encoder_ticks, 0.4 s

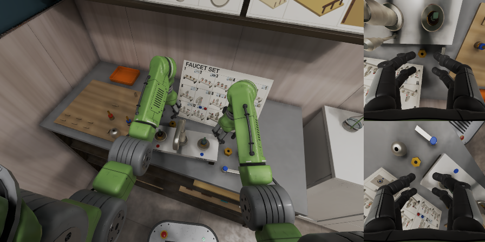R joints -9 -16 78 48 55 -141 -58, 496 -137 957, 0 0 -100, -52 85 -1, 34, tips 18 -25 147, 18 24 147, -18 24 147, -18 -25 147. L joints -8 16 47 45 128 138 40, 594 123 954, 1 0 -100, 10 99 0, 35, tips 19 26 147, 18 -25 147, -18 -26 146, -18 25 146. Torso joints 763. Base. Head 6 55. Camera 106 7 1599, 57 6 -82, 10 -99 0
1950,1861,2937,2598,2670,439,1387,34,18,-25,147,18,24,147,-18,24,147,-18,-25,147,1954,2228,2588,2563,3500,3615,2503,35,19,26,147,18,-25,147,-18,-26,146,-18,25,146,763,0,0,2048,2115,2673

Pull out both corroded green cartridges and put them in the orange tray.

1841,1941,2983,2448,2642,479,1866,34,18,-26,147,18,25,147,-18,25,147,-18,-26,147,1973,2029,2757,2669,3351,3802,2334,35,18,25,147,18,-25,147,-18,-26,146,-18,25,146,765,0,0,2048,2114,2673
